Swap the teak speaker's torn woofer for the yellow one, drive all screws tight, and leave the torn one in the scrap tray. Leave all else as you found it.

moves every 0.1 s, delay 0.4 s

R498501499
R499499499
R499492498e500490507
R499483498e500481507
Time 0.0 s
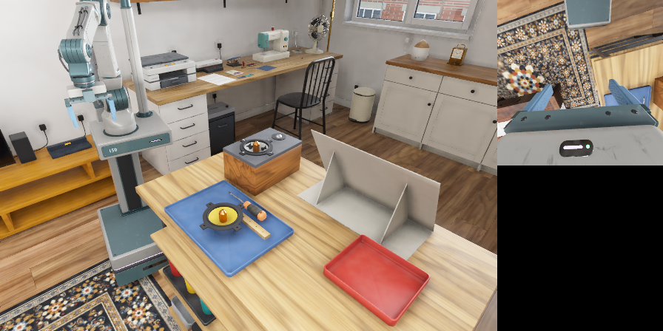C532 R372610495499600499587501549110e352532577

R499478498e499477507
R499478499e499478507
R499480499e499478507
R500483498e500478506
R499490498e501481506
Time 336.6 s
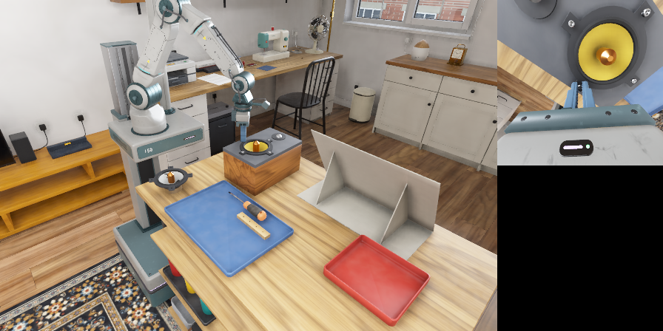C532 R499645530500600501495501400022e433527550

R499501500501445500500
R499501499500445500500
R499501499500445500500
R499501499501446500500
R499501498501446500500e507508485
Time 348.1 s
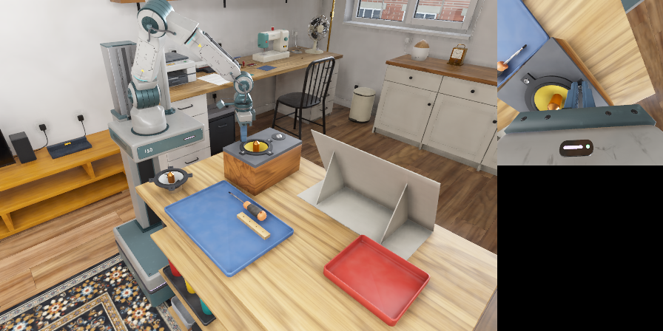C532 R498645529500600499505501600008e425531526

R498500500501552500500
R498500500500539500500
R499500499500525500500
R499500499500519500500
R499500499500518500500
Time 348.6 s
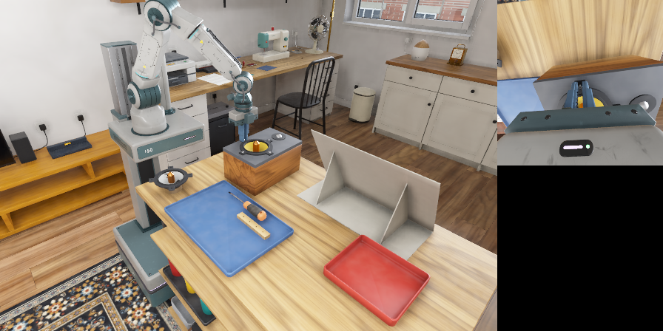C532 R498645529499600500588501547008e427529535

R498500499500518500500
R498500499500518500500
R498500499500495500500
hold
hold
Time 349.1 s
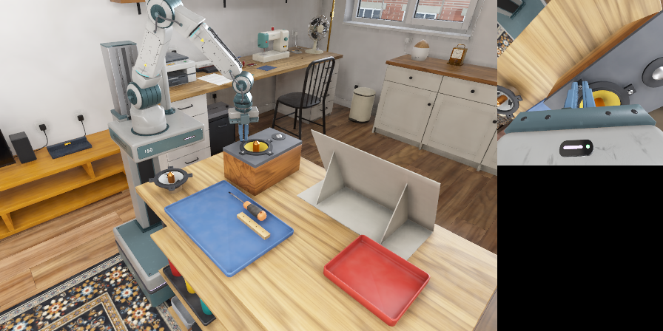C532 R498645530499600500600501508008e429528538

hold
hold
R498501499500499500507
R499499499
R500491499
R501483498500499500500
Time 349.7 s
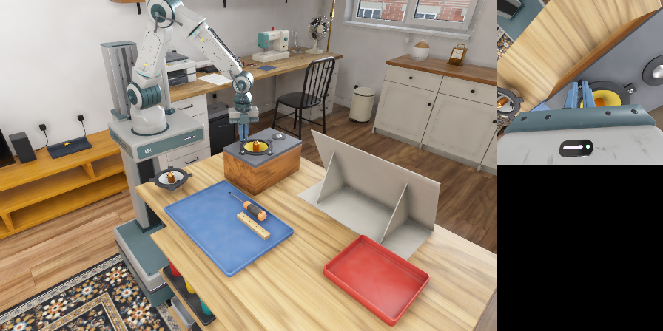C532 R498645530499600500599501512008e429528538

R504483494501490500500
R507488489501479500500
R509490487500467500500
R509490488500458500500
R511494486500454500500
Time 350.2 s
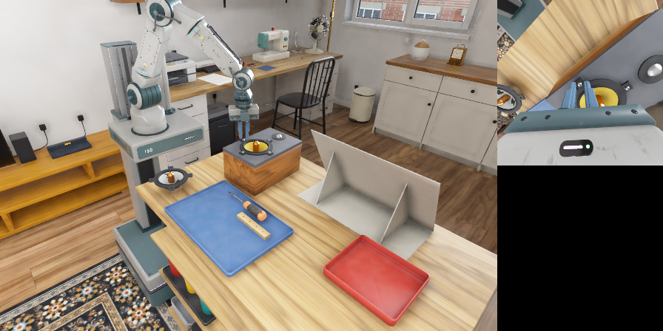C532 R498640529499600500599501516015e426526539

R514498482501453500500e517518476
R516500481501452500500
R515500480500452500500
R514500482500453500500
R514501484500453499500
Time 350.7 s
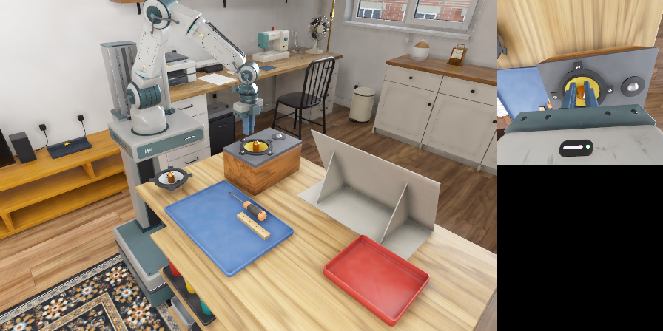C532 R505635522499600499564501577015e427530530

R513501484500453499500
R512501485500453500500
R511503487500453500500e520527482
R510505487500453500500
R509505486500453500500
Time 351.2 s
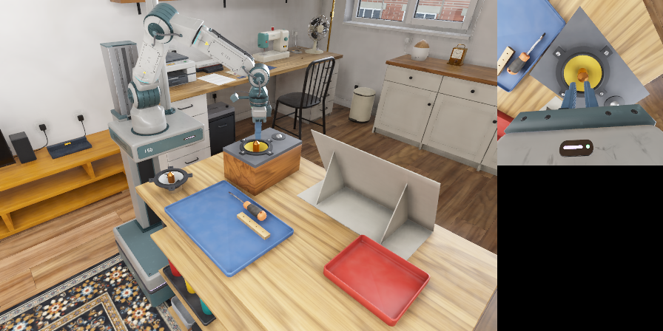C532 R514635512500600499479501598015e430539517

R509504488500452499500
R508507492500452499500
R505509494500453500500
R504510495500453500500e518525491
R503510495500453500500
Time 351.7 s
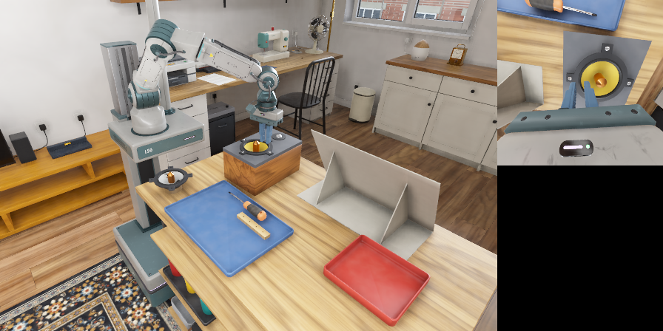C532 R521636506500600499411501545015e432550506

R501509496500453500500
R499508498500454499500
R498508499500463499500
R498507499500474500500
R499504500500486500500
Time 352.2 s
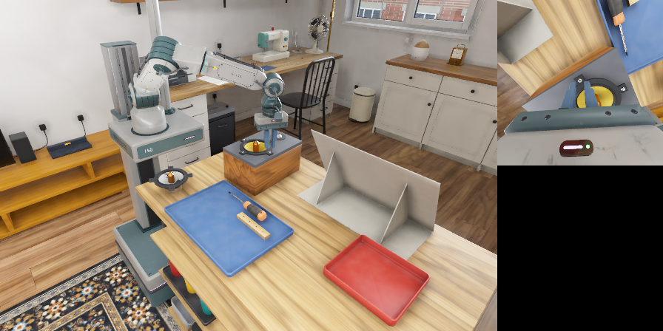C532 R524640503500600500409500458015e434560498

hold
hold
R498501499501500500500
hold
R499501499
